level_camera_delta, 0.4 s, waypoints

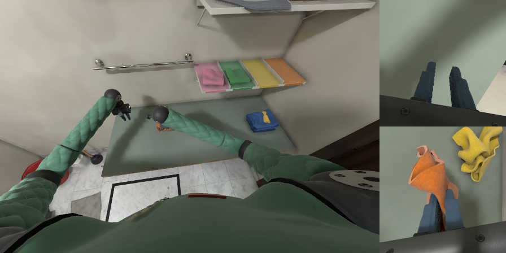R -155 663 497, -8 89 44, -14 -45 88, 9. L -454 721 578, 0 100 0, -97 0 -24, 22. Base. Head -9 54. Camera 1602, 0 82 58, 100 0 0

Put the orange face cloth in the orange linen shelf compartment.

R556372523542500507496 L500500500 B500500500 E500499
